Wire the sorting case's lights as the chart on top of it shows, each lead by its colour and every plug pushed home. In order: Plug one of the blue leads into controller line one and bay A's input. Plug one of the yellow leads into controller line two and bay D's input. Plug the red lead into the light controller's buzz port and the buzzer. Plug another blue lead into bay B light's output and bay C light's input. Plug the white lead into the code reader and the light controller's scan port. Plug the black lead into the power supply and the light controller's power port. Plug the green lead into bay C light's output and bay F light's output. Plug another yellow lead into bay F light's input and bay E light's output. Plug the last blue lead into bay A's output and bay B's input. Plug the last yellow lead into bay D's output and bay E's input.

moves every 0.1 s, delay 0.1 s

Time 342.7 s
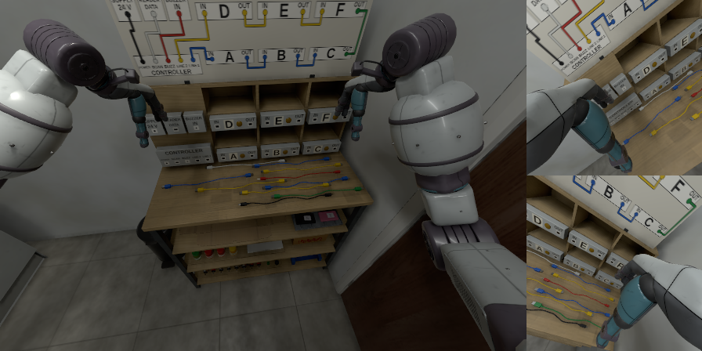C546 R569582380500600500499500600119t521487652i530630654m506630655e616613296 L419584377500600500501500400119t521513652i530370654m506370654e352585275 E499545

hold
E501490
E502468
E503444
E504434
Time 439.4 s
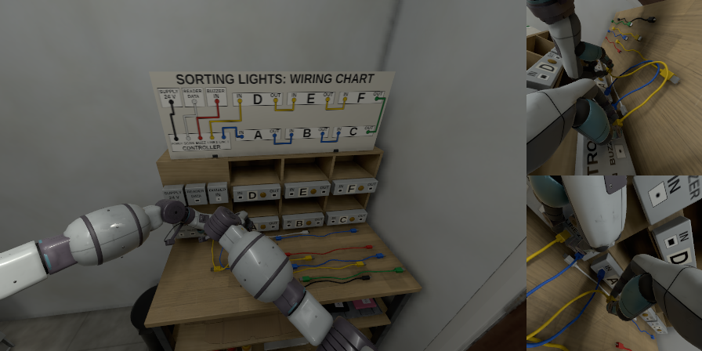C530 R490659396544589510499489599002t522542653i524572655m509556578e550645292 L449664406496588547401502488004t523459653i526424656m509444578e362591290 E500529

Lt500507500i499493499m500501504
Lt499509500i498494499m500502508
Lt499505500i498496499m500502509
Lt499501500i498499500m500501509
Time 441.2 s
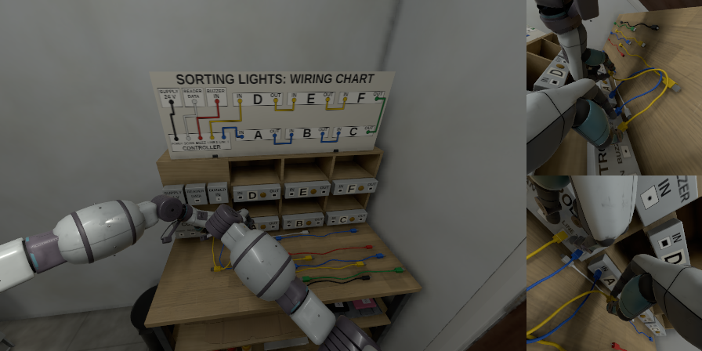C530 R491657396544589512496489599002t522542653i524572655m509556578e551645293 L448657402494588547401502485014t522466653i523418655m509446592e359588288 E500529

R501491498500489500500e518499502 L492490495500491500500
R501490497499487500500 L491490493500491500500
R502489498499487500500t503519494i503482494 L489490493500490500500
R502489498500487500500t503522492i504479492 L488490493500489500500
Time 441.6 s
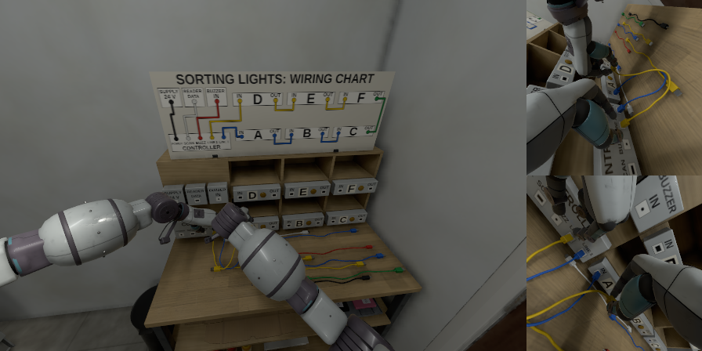C530 R491652395541589519478490597002t522542653i524572655m509556578e560645293 L444652399488588546404502471014t522466653i523418655m509446592e355584283 E500529

R502489498500486501500t503525491i504476491 L488490493500489500500
R502489498500486501500t504527490i505473489 L489489493500490500500
R503489498500487501500t505530488i506470487 L489490493500490500500
R502490498500487500500t505531487i506469486 L489490493500489500500
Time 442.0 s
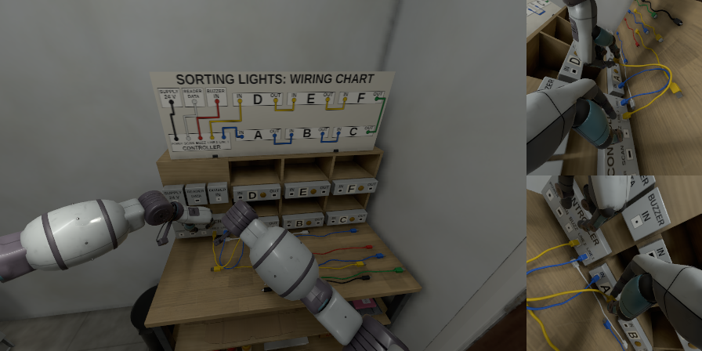C530 R492647395536589527459489590001t521543653i524572655m509556578e568644293 L438647396481588543410502456014t522466653i523418655m509446592e351582279 E500529

R501490498499486500500 L489490493500489500500
R501490498499486500500 L489489494500490500500
R502490498500486501500 L488490493500490500500
R502490498500487501500 L489489493500489500500
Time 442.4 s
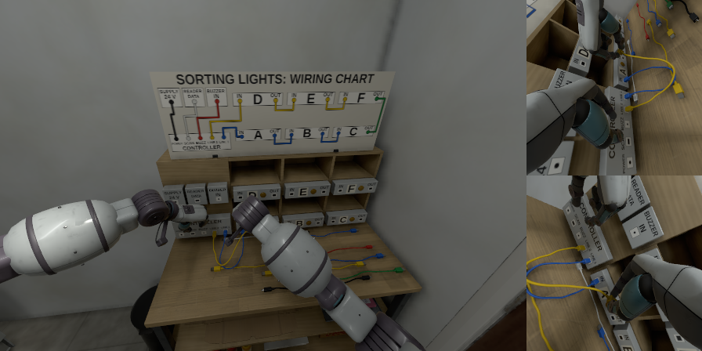C530 R492643394530589534441489580000t521543653i524573655m509556578e575642293 L433643393475588540418502443014t522466653i523418655m509446592e349582275 E500529

R502489499499487501500 L490489493500489500500
R501490499499487500500 L493490495500488500500
R501492499500488500500 L495491497500488500500
R499493501500488499500 L500491498500487500500e502500504
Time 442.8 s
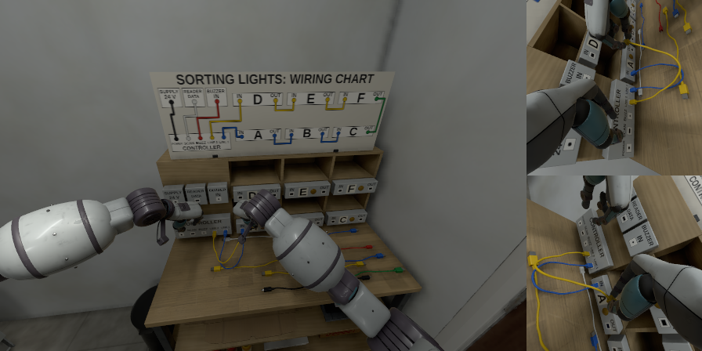C530 R492639394524589539427490568000t521544653i524573655m509556578e582640295 L430639391469588535429503430014t522466653i523418655m509446592e348582273 E500529

R499492502499489499500 L502491499501487499500
R498492502499489499500 L504492500501487499500
R498493501499489499500 L504494499501486499500
R498492502500489499500t505524491i505474489 L504492500501486499500
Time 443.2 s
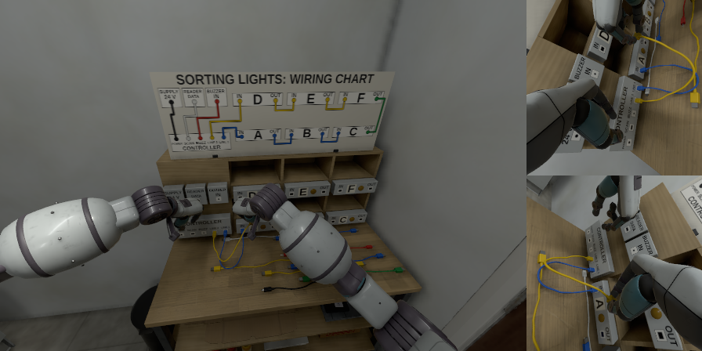C530 R491636394519589542417492555000t521544653i524573655m509556578e586636298 L431636390465589529444505417014t522466653i523418655m509446592e350583276 E500529

R499491502500489499500 L503491500501486499500
R498493501499489499500t505527490i501471487 L504492500500487499500
R498493502499489499500t508529488i494470485 L504492500500487499500
R498492502500489499500t512525490i495472486 L503491500501486499500
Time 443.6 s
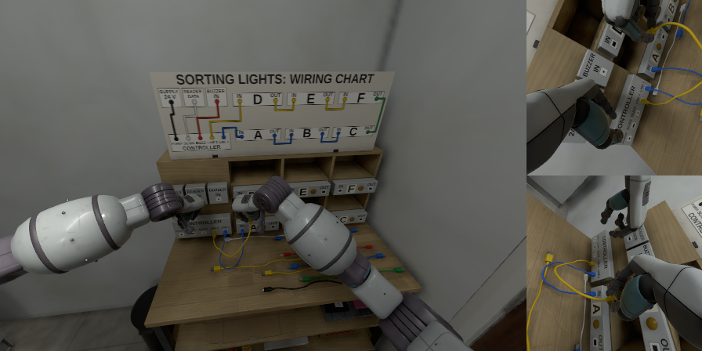C530 R490632395514588545409494540000t515546652i529571655m509556578e588631301 L432632390462590522462507408014t522466653i523418655m509446592e353585281 E500529

R498493502500489499500t515527490i501471487 L504492500501486499500e509502513
R498493501499489499500t514523492i503478491m500500499 L504493499501487499500
R498492501499489499500t511518495i502486495 L504492500501487499500
R498493502500489499500t508516495i502488496 L503493500500486499500
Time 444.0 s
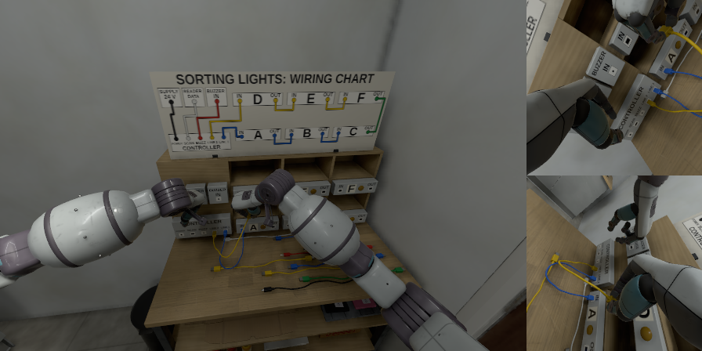C530 R489629396508588546403496525001t523542653i524572655m509556578e590627303 L433628389460590516481509402014t522466653i523418655m509446592e357586286 E500529

R497492502500489499500t505516495i502487496 L503493500500486499500
R497493502499489499500t502516495m500500501 L503493500500486499500
R498493501499489499500t501516495i503484495 L503492499501487499500
R498492501499489499500i503483494 L503492499501487499500
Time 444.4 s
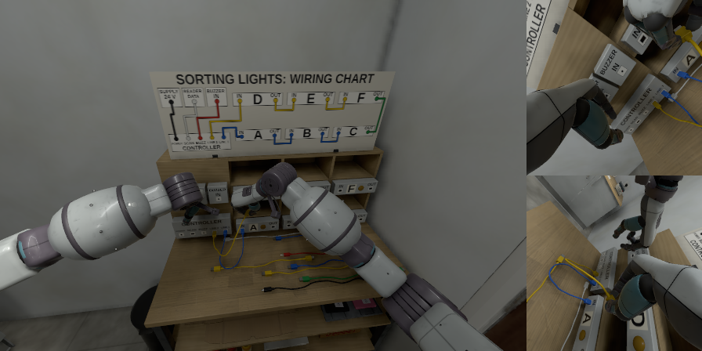C530 R488626396502588547400498509001t526543653i524573656m509556578e591623306 L434625389460591508502510401014t522466653i523418655m509446592e362588291 E500529

R498492501500489499500t501519494i503480493 L503492500500487499500e513500515
R498492503500490499500t501514496i502484495 L504493501500487499500
R497493504500491499500t501518495i503482494 L505493501500488499500
R494494506499493499500t501515496i502485495 L508494501500491500500
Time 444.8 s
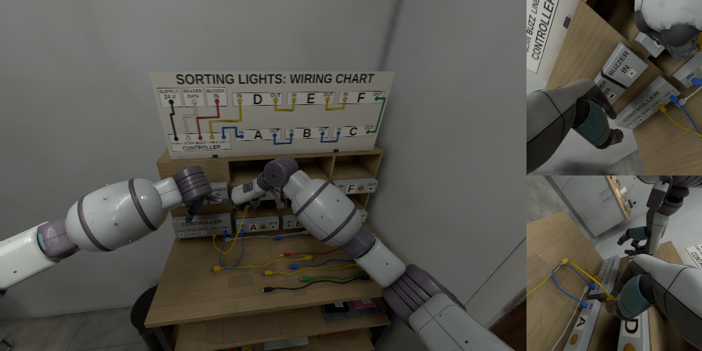C530 R486623397497588547400499494001t525542653i524573656m509556578e590619310 L436622388461592502521510403014t522466653i523418655m509446592e368589296 E500529

R492494508499495499500 L511494501500494500500
R491495510 L513494502
R491495511500499500500 L514495503500499500500
R491496510 L513496502
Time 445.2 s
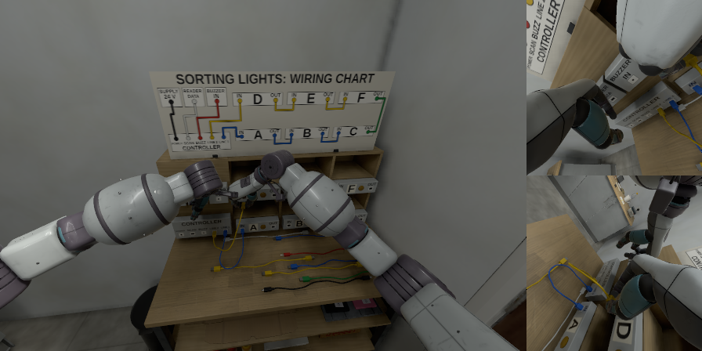C530 R483620401495589546401500489001t524543653i524573656m509556578e586615314 L441620389462592499526510404014t522466653i523418655m509446592e373590301 E500529

R492496508 L511497501
R495498505 L507497501
R497498503 L504498501
hold
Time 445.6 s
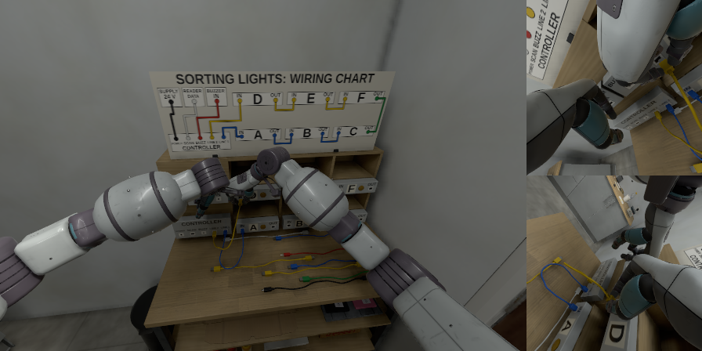C530 R480619404495589546401500489001t524543653i524573656m509556578e583614315 L444618390462592500526510404014t522466653i523418655m509446592e376590303 E500529

hold
Rt501515495
hold
hold
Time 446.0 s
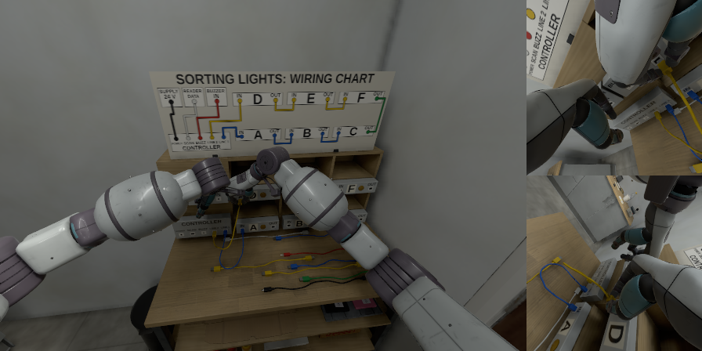C530 R480619404495588546401500489001t523543653i524573656m509556578e583614315 L444618390462592500526510404014t522466653i523418655m509446592e376590304 E500529

hold
R500500500500499500500
R500500501500498499500
R500500502499497499500
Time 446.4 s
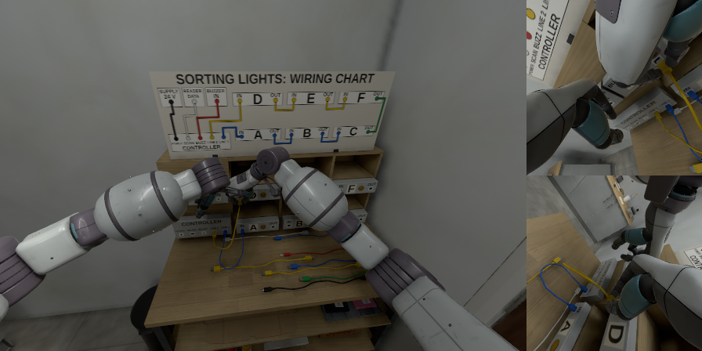C530 R480619404495589546401500488001t523543653i524573656m509556578e583613316 L444619390462592500526510404014t522466653i523418655m509446592e376590304 E500529

R500499502498496499500
R501500501498496499500
R501500501499496499500
R500500502498495499500t501514496i503484495
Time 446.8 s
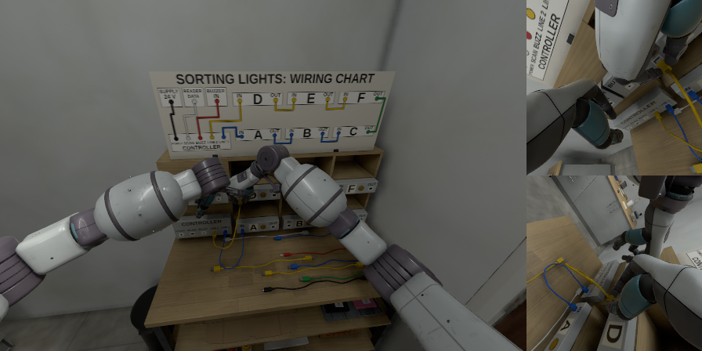C530 R480619405493590544402502482001t523543653i524573656m509556578e582611317 L444619390462592500526510404014t522466653i523418655m509446592e376590304 E500529

R500498502498496499500
R500498502499497499500
R500500501499498500500
hold
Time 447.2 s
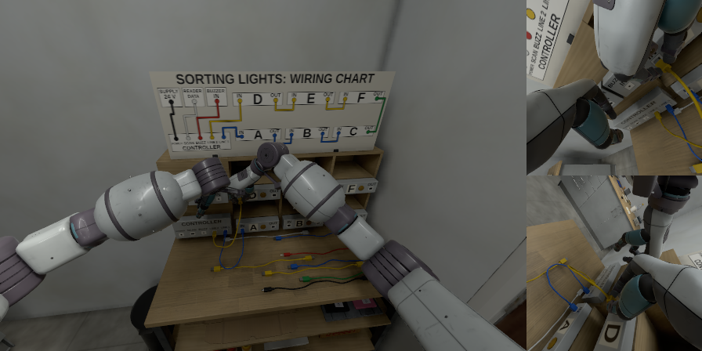C530 R480619405492590542403502477001t522542653i525573656m509556578e581610318 L444619390462592500526510404014t522466653i523418655m509446592e376590304 E500529

R500500500500499500500
hold
R500500500
hold
R501500500499501500500
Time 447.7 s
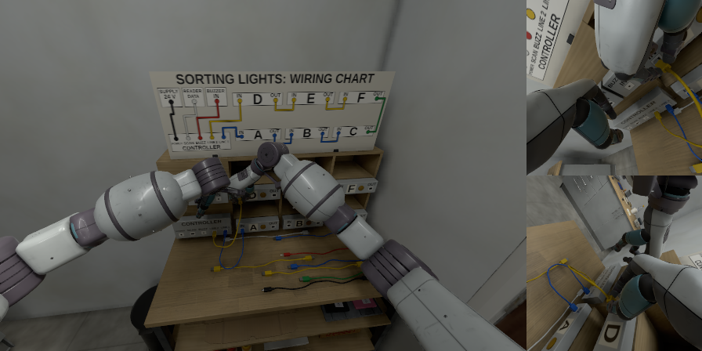C530 R480619405492590542403502476001t522542653i525573656m509556578e580609318 L444619390462592500526510404014t522466653i523418655m509446592e376590304 E500529

hold
R501500500499502501500
R501501499499502501500
R501501499499502501500
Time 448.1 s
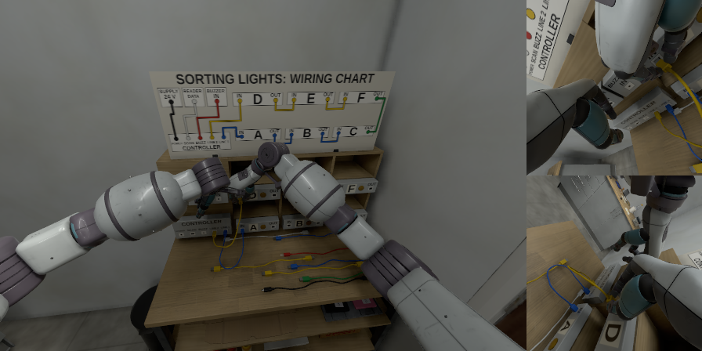C530 R481619405492591541402501479001t522542653i525573656m509556578e581610318 L444619390462592500526510404014t522466653i523418655m509446592e376590304 E500529

R501500500500502500500
R501500500500502500500
R501501499499502501500
hold
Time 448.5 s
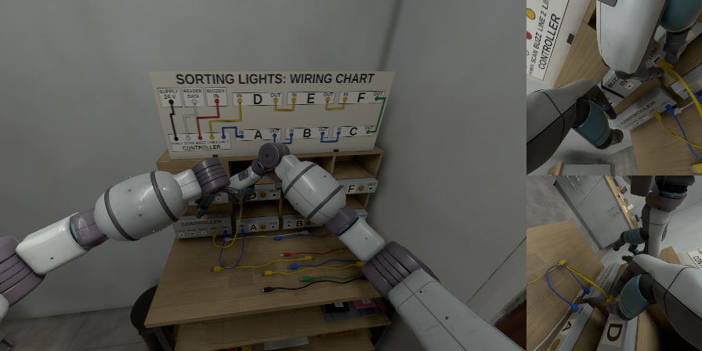C530 R481619405492591540402500482001t522542653i525573656m509556578e581611318 L444618390462592500526510404014t522466653i523418655m509446592e376590304 E500529

hold
R500499501
hold
hold
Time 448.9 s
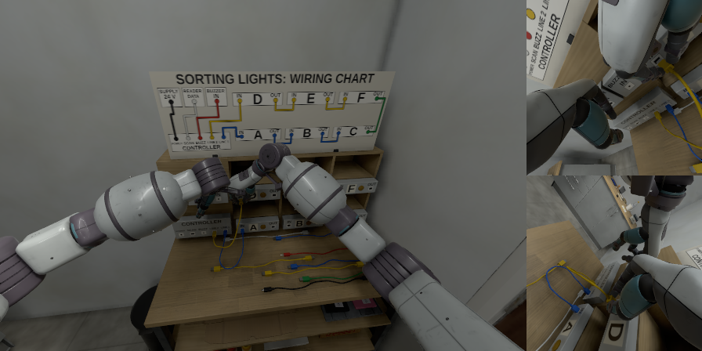C530 R481619405492591540402499482001t522542653i525573656m509556578e581611317 L444619390462592500526510404014t522466653i523418655m509446592e376590304 E500529

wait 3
R500499500500501500500
R499499500500502501500
R499499500499502501500
R499500500499502501500
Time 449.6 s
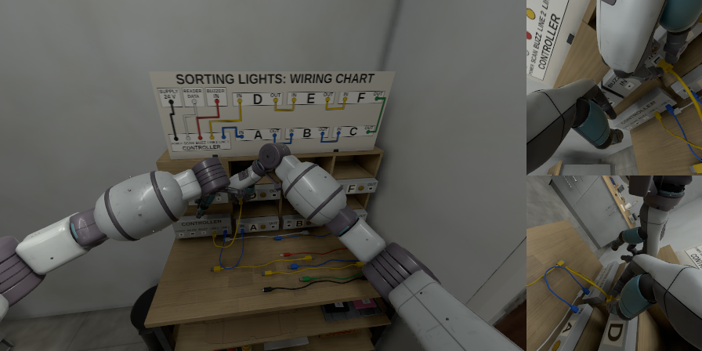C530 R481619405492592539401498484001t522542653i525573656m509556578e581611317 L444619390462592500526510404014t522466653i523418655m509446592e376590304 E500529

R499499501
R499500502
R500499503
R500500503
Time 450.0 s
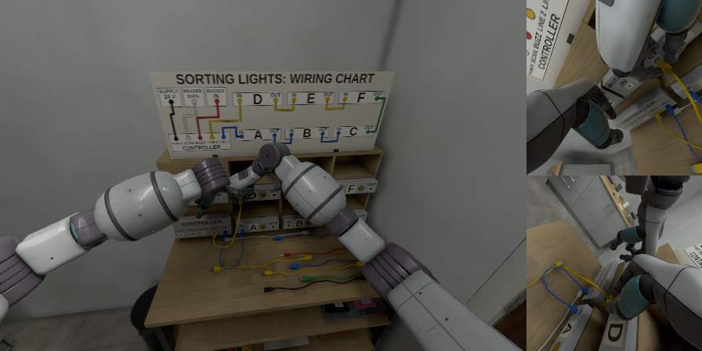C530 R481619406492592539401498485001t522542653i525573656m509556578e581611318 L444619390462592500526510404014t522466653i523418655m509446592e376590304 E500529

R500500502
R500500502
R500499503
R500500503
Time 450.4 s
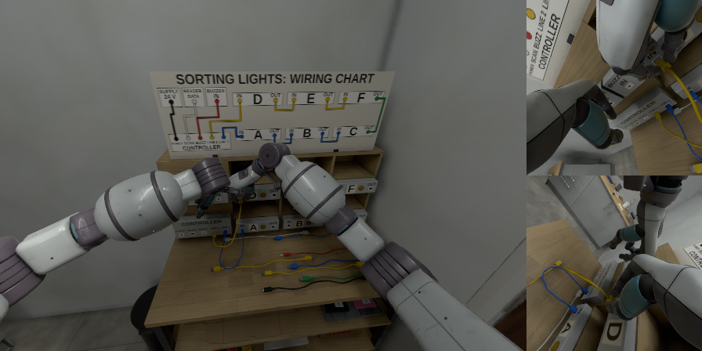C530 R480619407492592539401498485001t522543653i525573656m509556578e580610318 L444618390462592500526510404014t522466653i523418655m509446592e376590304 E500529

R500500503t503518494i502482493
Rt503521493i503478492
Rt504524491i504476490
Rt504527490i505473489
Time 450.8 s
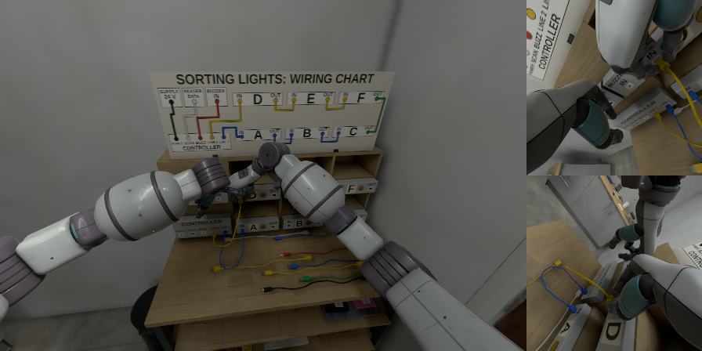C530 R480619407492592539401498485001t523543653i525572655m509556578e580610318 L444618390462592500526510404014t522466653i523418655m509446592e376590304 E500529

Rt504530488i505470487
Rt504531487i505469486
hold
hold
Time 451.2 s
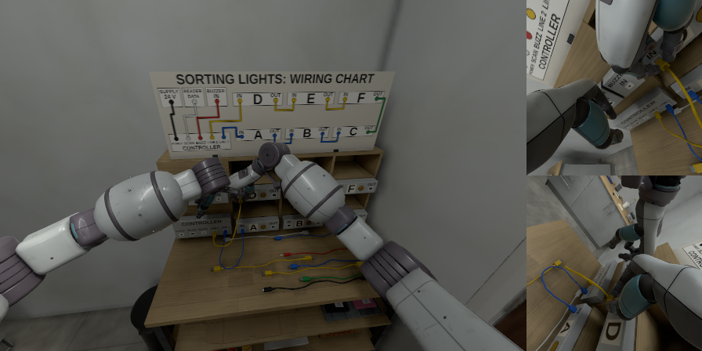C530 R480619407492592539401498485001t523543653i525572655m509556579e580610318 L444618390462592500526510404014t522466653i523418655m509446592e376590304 E500529

hold
R499501502
hold
R499501503
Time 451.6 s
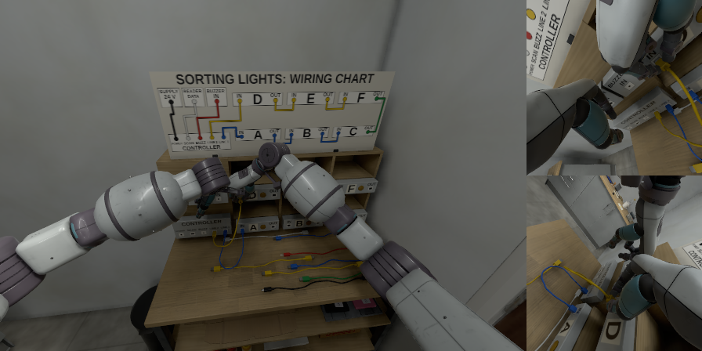C530 R480619407492592539401498485000t523543653i526572655m509556579e580610318 L444618390462592500526510404014t522466653i523418655m509446592e376590304 E500529

R499502504
R499502505
R499502506
R499502506
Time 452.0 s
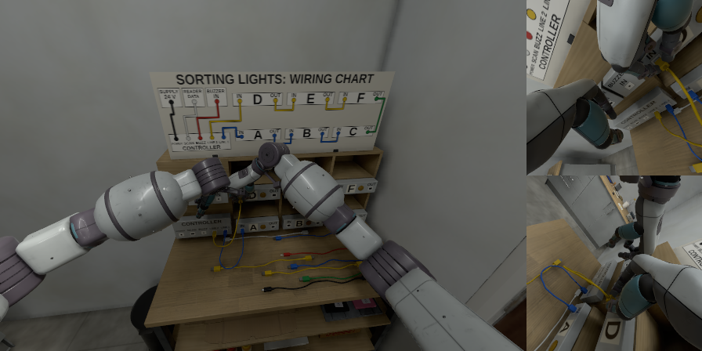C530 R480619408492592539401498485000t524544653i526573656m509556579e579610319 L444618390462592500526510404014t522466653i523418655m509446592e376590304 E500529

R500502506
R500503507
R499503508
R499503508
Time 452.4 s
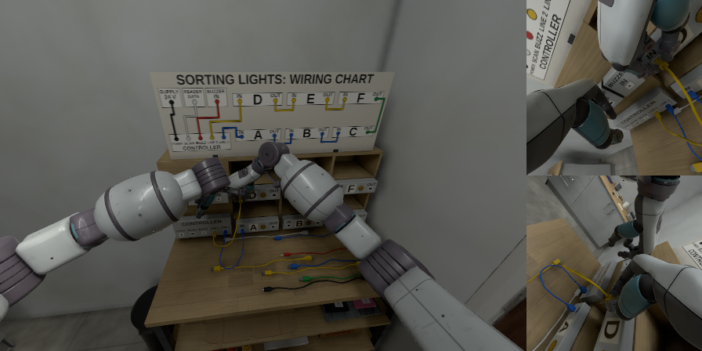C530 R480619409492592539401498485000t524544653i526573656m509556579e578609320 L444618390462592500526511404014t522466653i523418655m509446592e376590304 E500529

R499503508
R499503507
R499503506
R500503507
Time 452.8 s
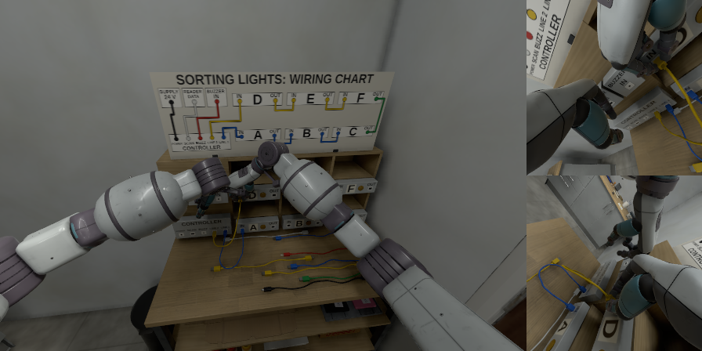C530 R480619410492592539401498485000t525544653i526573656m509556579e578609320 L444618390462592500526511404014t522466653i523418655m509446592e376590304 E500529

hold
hold
R500503505
R500503504
R500502503
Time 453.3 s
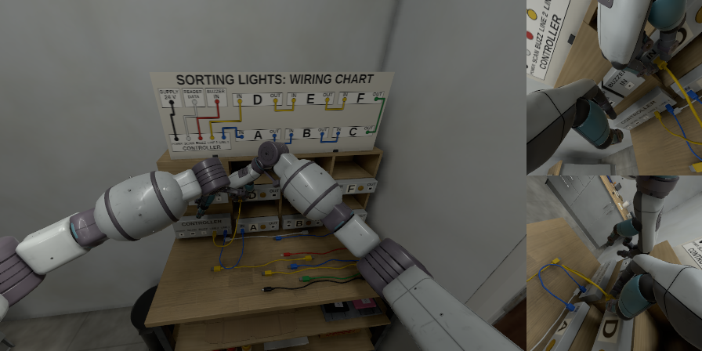C530 R480619410492592539401498485000t525544653i526573656m509556579e578609320 L444618390462592500526511404014t522466653i523418655m509446592e376590304 E500529

R500502502
R500502500
R500501499
R500501498
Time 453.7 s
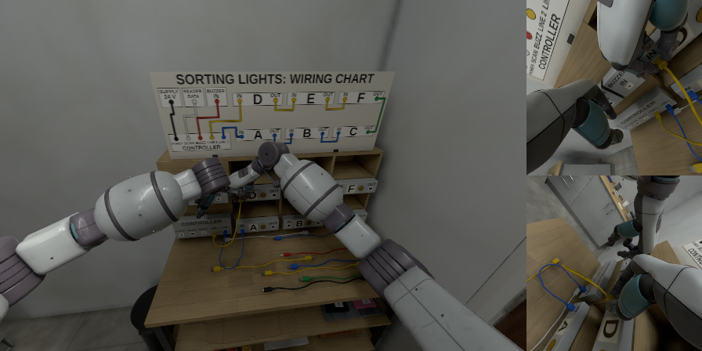C530 R480619409492592539401498485000t523544653i526573656m509556579e579610319 L444618390462592500526510404014t522466653i523418655m509446592e376590304 E500529

R500500498
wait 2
Rt502515495i501483494
Rt501500500i500499500
Rt500499500i500501500
hold
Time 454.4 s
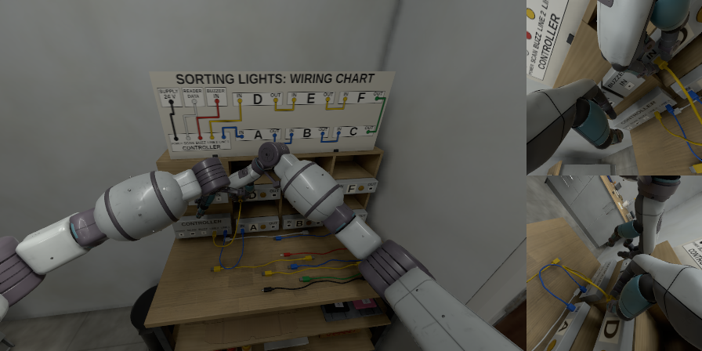C530 R480619409492592539401498485002t522542653i525573656m509556579e579610318 L444619390462592500526510404014t522466653i523418655m509446592e376590304 E500529

Rt501500500i501500500
Ri501500500
Rt501496499i500504499m500500501
Rt500492499i498508498m500499506
Rt499492500i497508499m500500507
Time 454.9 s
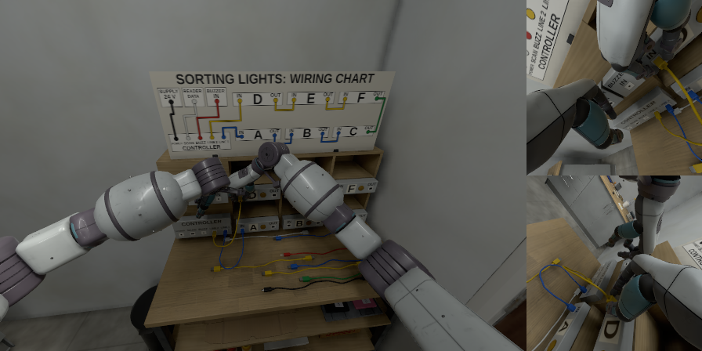C530 R480619408492592539401498485009t523538653i525579655m509556580e579610319 L444618390462592500526510404014t522466653i523418655m509446592e376590304 E500529

Rt499496501i498504500m500500507
Ri499500500m500500507
Rt499501500m500500503
Rm500500503
